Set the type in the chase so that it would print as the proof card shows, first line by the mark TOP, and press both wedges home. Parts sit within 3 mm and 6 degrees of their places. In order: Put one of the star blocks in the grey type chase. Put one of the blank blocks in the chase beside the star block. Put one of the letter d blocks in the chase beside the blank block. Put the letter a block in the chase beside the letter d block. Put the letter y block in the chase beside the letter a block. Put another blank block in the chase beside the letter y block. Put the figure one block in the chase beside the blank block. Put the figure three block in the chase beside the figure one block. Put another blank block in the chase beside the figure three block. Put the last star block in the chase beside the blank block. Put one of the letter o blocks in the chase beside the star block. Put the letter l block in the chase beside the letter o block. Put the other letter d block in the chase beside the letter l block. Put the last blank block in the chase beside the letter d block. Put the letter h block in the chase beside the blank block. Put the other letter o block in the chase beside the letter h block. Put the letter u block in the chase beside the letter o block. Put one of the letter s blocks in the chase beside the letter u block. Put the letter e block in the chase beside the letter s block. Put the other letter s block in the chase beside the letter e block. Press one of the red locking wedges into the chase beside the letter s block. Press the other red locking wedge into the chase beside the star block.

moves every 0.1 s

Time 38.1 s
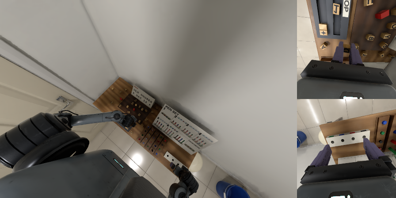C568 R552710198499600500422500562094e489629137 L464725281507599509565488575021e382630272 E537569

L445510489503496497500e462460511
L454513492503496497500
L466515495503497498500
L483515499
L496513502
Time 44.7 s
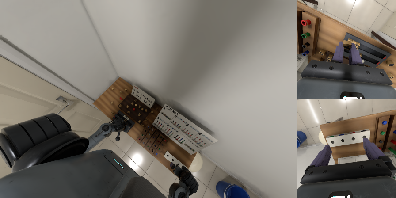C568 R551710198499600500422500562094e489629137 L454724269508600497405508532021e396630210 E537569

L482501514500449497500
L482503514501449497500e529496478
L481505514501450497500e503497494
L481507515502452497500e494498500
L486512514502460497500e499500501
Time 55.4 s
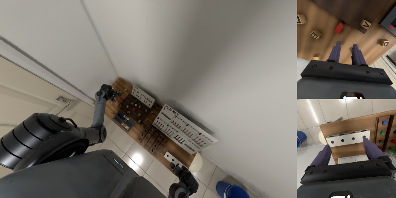C568 R552710198499600500422500562094e489629137 L419730345501600499469499405034e426649259 E537569

L478500559501491501500
L480501554500491501500
L484501548500492500500
L488502534501495500500
L492504520501497500500
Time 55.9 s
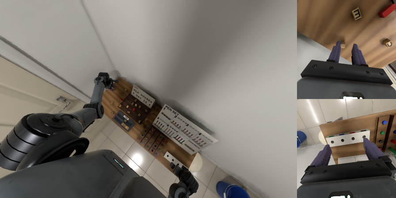C568 R551710198499600500422500562094e489629137 L410730373501600499483499401034e421640290 E537569

L497504507
hold
hold
hold
L499505501500501500500
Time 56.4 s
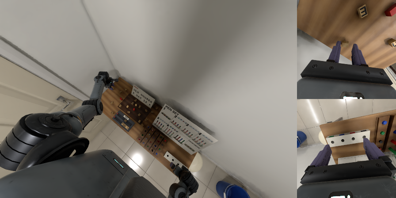C568 R552710198499600500422500562094e489629137 L409731374501600500484500401034e420638293 E537569

L499509501
L499512501500501500500
L499515500
L499513501
L500508500
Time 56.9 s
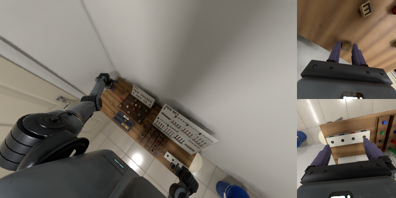C568 R551710198499600500422500562094e489629137 L408738375501600499483500401034e419634299 E537569

L500503500
L500502499
hold
L500500501500500501479
hold
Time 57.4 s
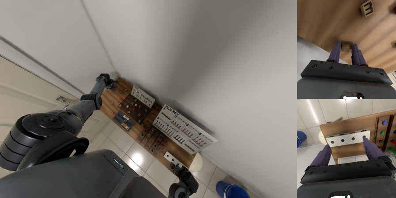C568 R551710198499600500422500562094e489629137 L408739375500600499483500401034e420634300 E537569

hold
hold
hold
hold
hold
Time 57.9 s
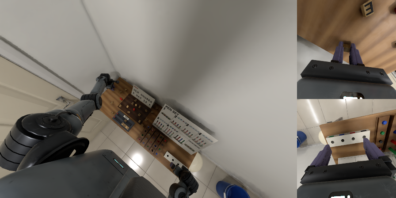C568 R552710198499600500422500562094e489629137 L408739375500600499483500401021e420634300 E537569

hold
hold
hold
L501491500
L502482498500503499500
L504476487499514499500
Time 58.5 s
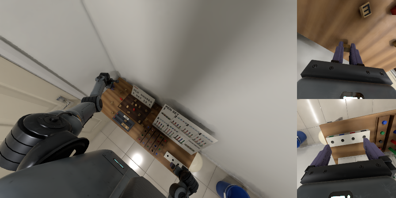C568 R552710198499600500422500562094e489629137 L409735375501600500481500402021e420637295 E537569

L506475475499528500500e494520460
L509482465498540501500
L510491459497547502500
L511495457498549502500
L511496456498549502500
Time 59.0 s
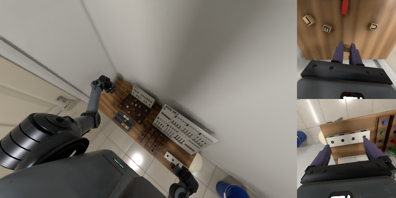C568 R552710198499600500422500562094e490629137 L414726356497600498420496440021e416645273 E537569

L512497456498550502500
L512497458498550502500
L511498459499550502500e471495471
L511499459499550502500
L511500459500550502500
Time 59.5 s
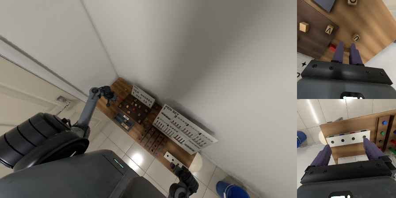C568 R551710198499600500422500562094e489629137 L419724332491600503405491529021e402644255 E537569

L513501459501550502500
L513502458501550502500
L513504458501550501500
L513505458501550500500
L514505457502550500500
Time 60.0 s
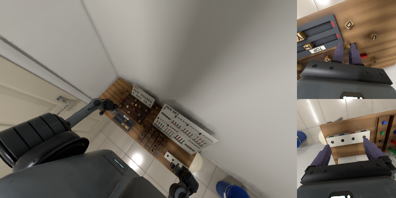C568 R551710198499600500422500562094e489629137 L425726310495599512467487593021e375627251 E537569

L515505456502551500500
L516506457502550500500
L515510460502546499500e488482520
L513513465502541498500e495491514
L508514478501527499500
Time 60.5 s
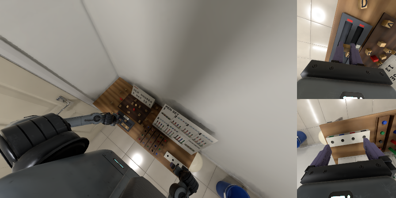C568 R552710198499600500422500562094e490629137 L433730288509598515552483584021e365614262 E537569

L504513493501512500500
L502508499
hold
L500500499
hold
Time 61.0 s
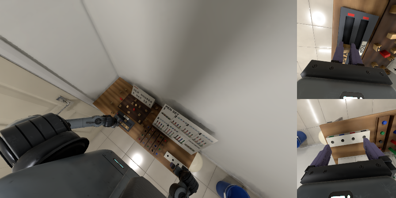C568 R551710198499600500422500562094e490629137 L434734286510598515560482578021e366616262 E537569

L501501500
L503503498
L504505496
L502505496
L499504498499500500500
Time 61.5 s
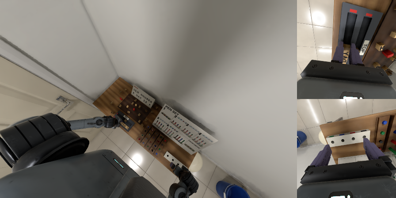C568 R552710198499600500422500562094e489629137 L435736285510598515560482578021e367618261 E537569

L499503500496500503500
L501503501493500506500
L503504500491500506500
L503504499491500506515
L502502500495500504508
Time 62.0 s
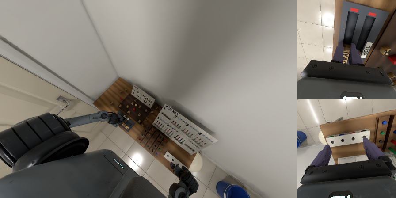C568 R551710198499600500422500562094e490629137 L435737285501600502561498579021e372623263 E537569

L501502500498500502500
hold
L501502499
hold
hold
hold
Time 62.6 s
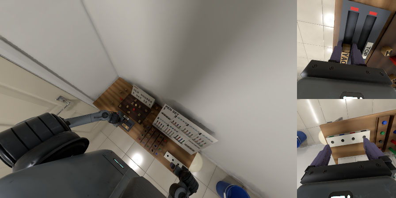C568 R552710198499600500422500562094e489629137 L436738284500600501561499579029e374625263 E537569

hold
L501491501500499500500
L502482501500494500500
L505481503500478500500
L510485504500462500505
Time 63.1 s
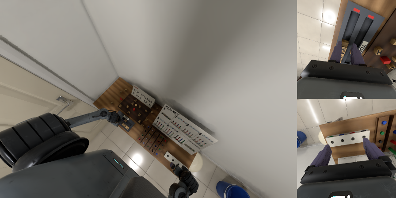C568 R551710198499600500422500562094e489629137 L437731285500600501541499591029e373624260 E537569

L513491505500454500500
L512497506500452500500
L511500506500453500500
L512501506500453500500
L512502506500456500500
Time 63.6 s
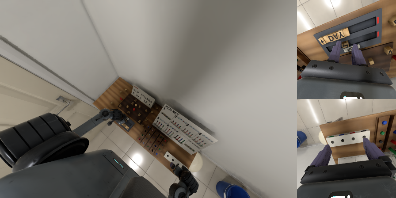C568 R552710198499600500422500562094e490629137 L445730288499600500454500589034e385634239 E537569

L511503505500461500500
L507504504500471500500
L504504503500482500500
hold
L500501501501498500500
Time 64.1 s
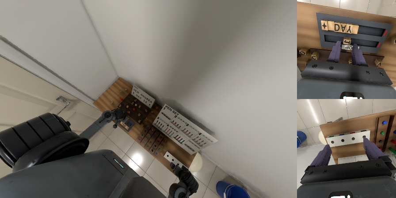C568 R552710198499600500422500562094e489629137 L448732289500600500424500565034e395638231 E537569

L500500500
hold
L500501500
L499507500
L499513499500501500500
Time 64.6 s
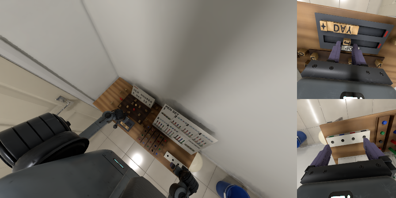C568 R552710198499600500422500562094e489629137 L448734289499600500424500565034e394638232 E537569

L499514499
L500511500
L500506501
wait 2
L500500500500500500479
hold
